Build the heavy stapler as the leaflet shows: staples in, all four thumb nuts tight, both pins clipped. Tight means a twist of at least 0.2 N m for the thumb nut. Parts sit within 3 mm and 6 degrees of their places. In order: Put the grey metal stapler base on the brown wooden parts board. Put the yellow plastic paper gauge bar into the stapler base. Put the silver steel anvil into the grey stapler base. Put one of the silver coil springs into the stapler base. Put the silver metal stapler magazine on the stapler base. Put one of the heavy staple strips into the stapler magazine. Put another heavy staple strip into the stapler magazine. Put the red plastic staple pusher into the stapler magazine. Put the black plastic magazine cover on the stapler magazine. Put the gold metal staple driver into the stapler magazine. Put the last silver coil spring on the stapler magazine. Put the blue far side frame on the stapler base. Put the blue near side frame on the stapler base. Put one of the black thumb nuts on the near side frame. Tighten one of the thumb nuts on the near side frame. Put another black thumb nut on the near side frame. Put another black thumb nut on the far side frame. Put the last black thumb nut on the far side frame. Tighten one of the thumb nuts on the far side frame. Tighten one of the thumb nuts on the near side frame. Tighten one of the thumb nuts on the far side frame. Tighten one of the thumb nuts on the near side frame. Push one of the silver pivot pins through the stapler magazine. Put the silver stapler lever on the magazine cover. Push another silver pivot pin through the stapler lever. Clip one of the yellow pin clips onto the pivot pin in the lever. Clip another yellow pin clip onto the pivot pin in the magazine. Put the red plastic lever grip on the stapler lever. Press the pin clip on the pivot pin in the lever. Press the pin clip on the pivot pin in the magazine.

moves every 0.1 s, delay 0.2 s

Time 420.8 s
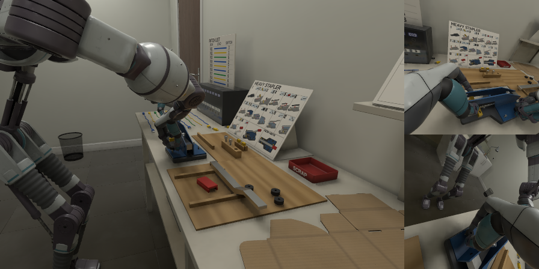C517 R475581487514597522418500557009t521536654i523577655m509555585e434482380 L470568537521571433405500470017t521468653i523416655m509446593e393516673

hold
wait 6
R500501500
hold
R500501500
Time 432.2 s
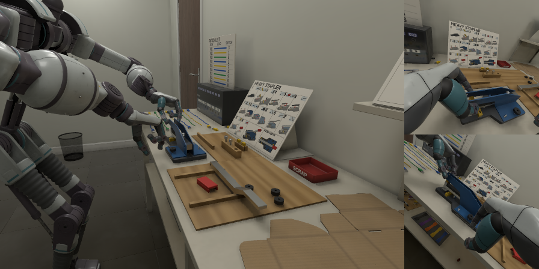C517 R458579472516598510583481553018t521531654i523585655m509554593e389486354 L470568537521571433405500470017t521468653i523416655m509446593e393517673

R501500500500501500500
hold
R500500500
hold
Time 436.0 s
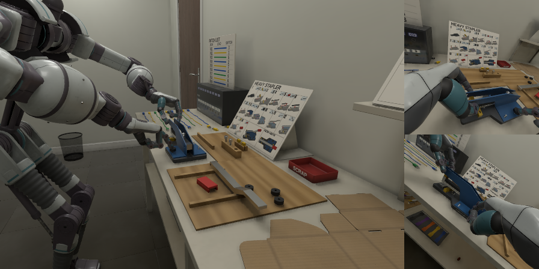C517 R459585472518598511584479550000t545596617i541636650m507550580e390488355 L470568537521571433405500470017t521468653i523416655m509446593e393517673

R499501503
R499501505
R500501506i500499500
R502500506i501499500
R504500505
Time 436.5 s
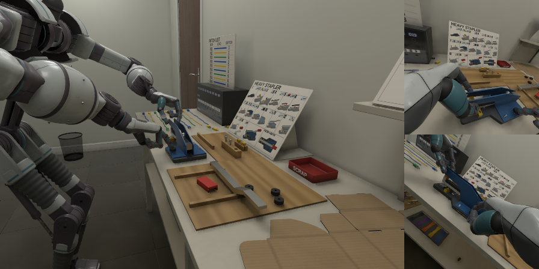C517 R459585473518598511584479549000t545596617i539637650m507550580e391489355 L470568537521571433405500470017t521468653i523416655m509446593e393517673

R505501504
R506501502i501500500
R505501501
R505501500
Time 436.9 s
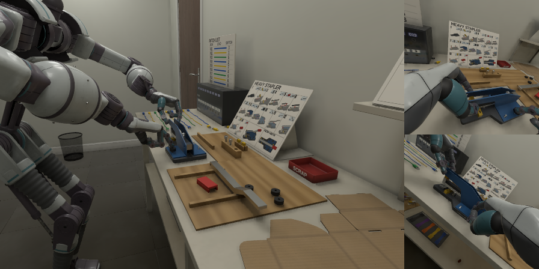C517 R460585475518598511584479549000t545596617i540635650m507550580e394490356 L470568537521571433405500470017t521468653i523416655m509446593e393517673

R505501498i500501500
R505501497
R504501496
R503501495i499500500
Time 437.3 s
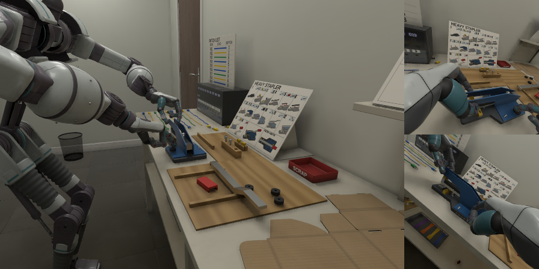C517 R462585475518598511584479550000t545596617i541636650m507550580e394490356 L470568537521571433405500470017t521468653i523416655m509446593e393517673

R502501493
R500501493
R498501494
R497501495i499498501
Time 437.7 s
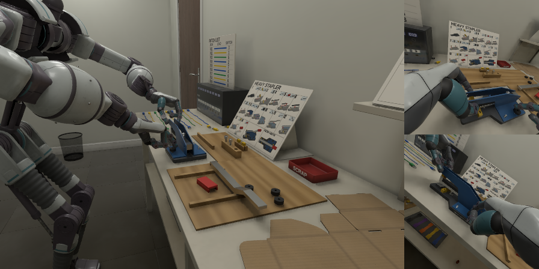C517 R463585473518598511584479550000t545596617i541637649m507550580e393489356 L470568537521571433405500470017t521468653i523416655m509446593e393517673

R496501496
R494501497i499497501
R494501499i499496501
R494501501
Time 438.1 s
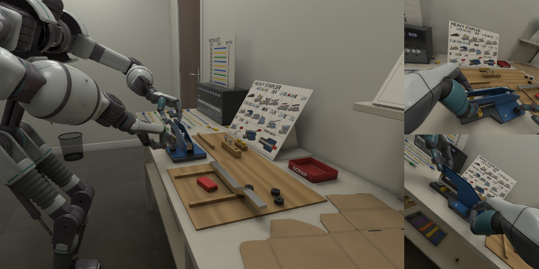C517 R462585471518598511584479550000t545596617i540638649m507550580e391488355 L470568537521571433405500470017t521468653i523416655m509446593e393517673

R495501502i499496502
R495501503i500496502
R496501504i500495502
Ri501494502
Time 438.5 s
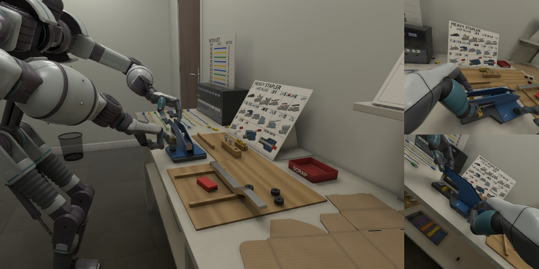C517 R460586471518598511584479549000t545596617i539638649m507550580e390488354 L470568537521571433405500470017t521468653i523416655m509446593e393517673

R498501502
Ri502495501
hold
Ri503495501
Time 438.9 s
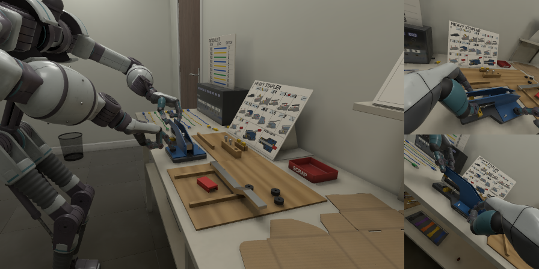C517 R459585472518598511585478549000t545596617i538637649m507550580e390489355 L470568537521571433405500470017t521468653i523416655m509446593e393517673

Ri502495502
hold
hold
Ri502496502
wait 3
R499502502i501497501e506498502
R499502503
R500502504
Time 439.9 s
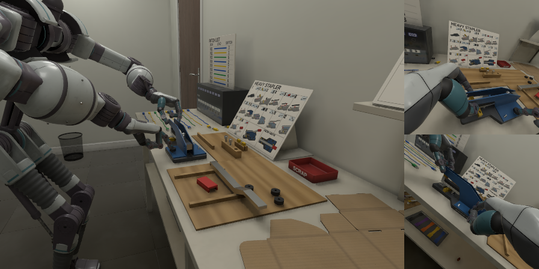C517 R459585472519598511585478549000t545596617i540635650m507550580e390489355 L470568537521571433405500470017t521468653i523416655m509446593e393517673

R499502504
R500502504
R500502504i501498500
hold
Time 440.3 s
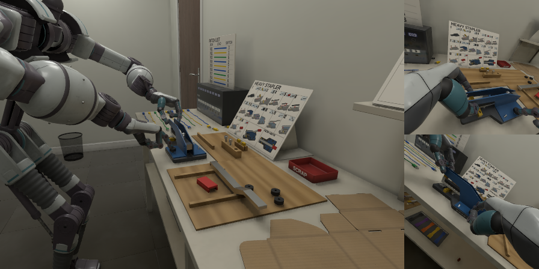C517 R459585472519598511585478549000t545596617i540635650m507550580e391488355 L470568537521571433405500470017t521468653i523416655m509446593e393517673

R500502503i502499500
hold
hold
hold
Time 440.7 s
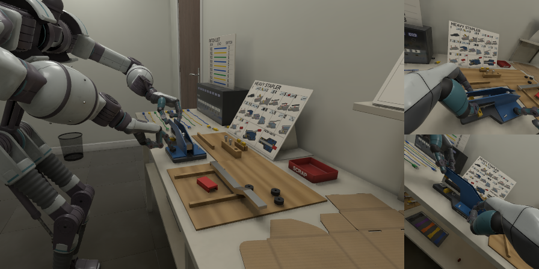C517 R459585473519598511585478549000t545596617i539634650m507550580e392488355 L470568537521571433405500470017t521468653i523416655m509446593e393517673

Ri502500500
hold
hold
Ri503501500
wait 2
R501501502
R501501503i501500500
hold
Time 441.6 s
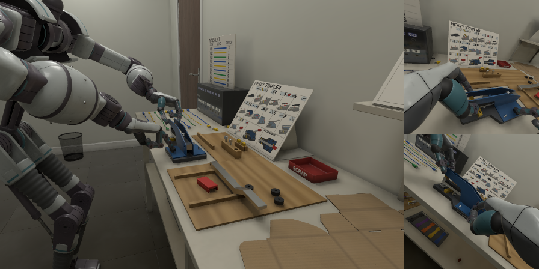C517 R459585473518598511584478549000t545596617i541636650m507550580e392489355 L470568537521571433405500470017t521468653i523416655m509446593e393517673

hold
hold
hold
Ri500499500
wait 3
R501501501i500500501
hold
hold
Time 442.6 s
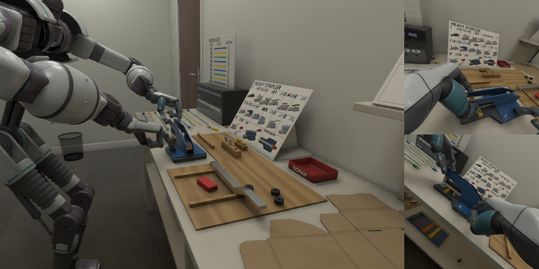C517 R459585474518598511584479549000t545596617i541636649m507550580e393489356 L470568537521571433405500470017t521468653i523416655m509446593e393517673

R501502501i500501499
Ri500502499
hold
Ri500501499
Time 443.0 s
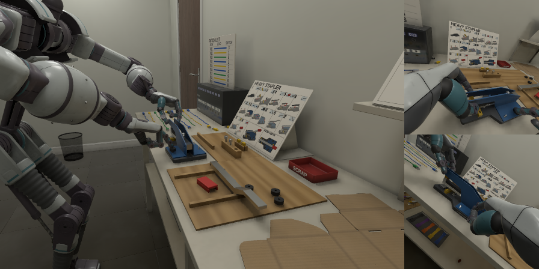C517 R459585474518598511584478549000t545596617i540636650m507550580e393489356 L470568537521571433405500470017t521468653i523416655m509446593e393517673

hold
Ri500499500
hold
hold
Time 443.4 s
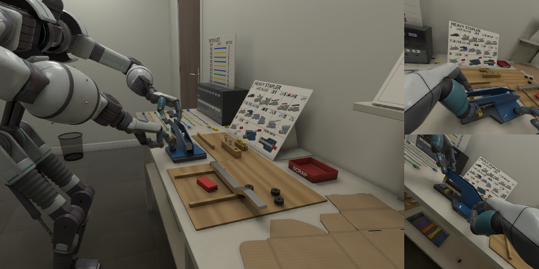C517 R459585474518598511584479549000t545596617i540637649m507550580e393489356 L470568537521571433405500470017t521468653i523416655m509446593e393517673

hold
hold
hold
R501501501
R502501501i501499501
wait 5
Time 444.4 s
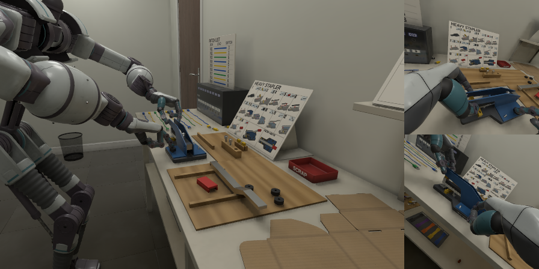C517 R460585474519598511584478549000t545596617i540636650m507550580e393489356 L470568537521571433405500470017t521468653i523416655m509446593e393517673

hold
Ri500500499
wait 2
R501501501
R502501501i499499501
Ri500500501
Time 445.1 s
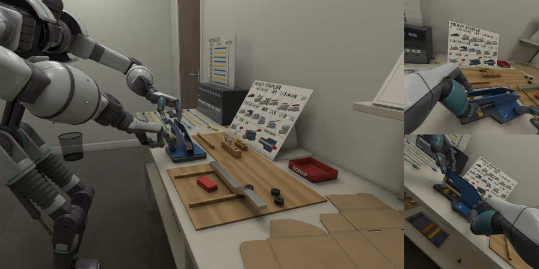C517 R460585474518598511584478549000t545596617i540636649m507550580e394489356 L470568537521571433405500470017t521468653i523416655m509446593e393517673

Ri499499501
R501501501i500501500
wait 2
Ri500502499
hold
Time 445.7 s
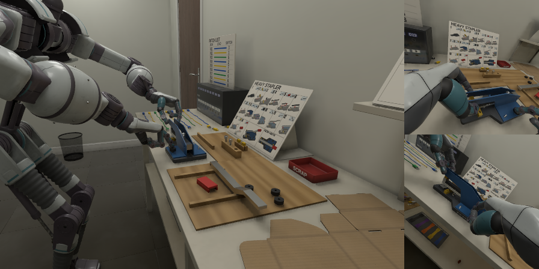C517 R460585475518598511584478549000t545596617i540635650m507550580e394489356 L470568537521571433405500470017t521468653i523416655m509446593e393517673

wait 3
R501502500
Ri500501500
R501503501
R501503501
hold
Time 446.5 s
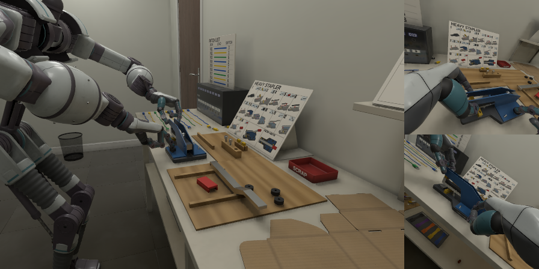C517 R460585475518598511584478550000t545596617i540637649m507550580e394489356 L470568537521571433405500470017t521468653i523416655m509446593e393517673

R501503500
hold
hold
R502503501i500499500
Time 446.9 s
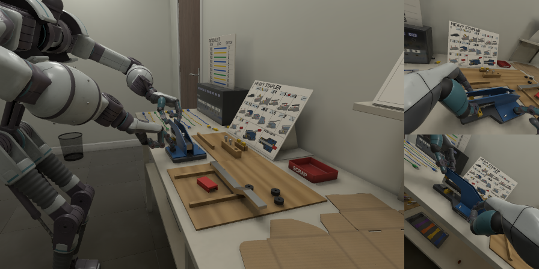C517 R460586475519598512584478549000t545596617i540637649m507550580e394489356 L470568537521571433405500470017t521468653i523416655m509446593e393517673

hold
R502503501i500499501
hold
hold
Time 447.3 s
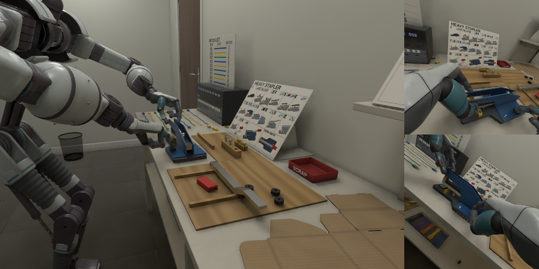C517 R460586475519598512584478549000t545596617i540637649m507550580e394489356 L470568537521571433405500470017t521468653i523416655m509446593e393517673

R501503501
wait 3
Ri500500499
hold
hold
Ri500499501
